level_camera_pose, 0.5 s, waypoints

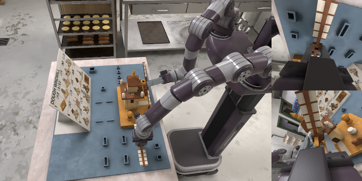R 109 806 778, -95 23 -23, -1 70 71, 50. L 67 944 498, -2 99 14, -99 0 -14, 32. Base. Camera 1914, 3 74 67, 100 -5 0
R527702445405523477499570571050 L517736374498599514401500486032 B500500500

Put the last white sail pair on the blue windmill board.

R527702445405523477499570571022 L517736375498599514401500486023
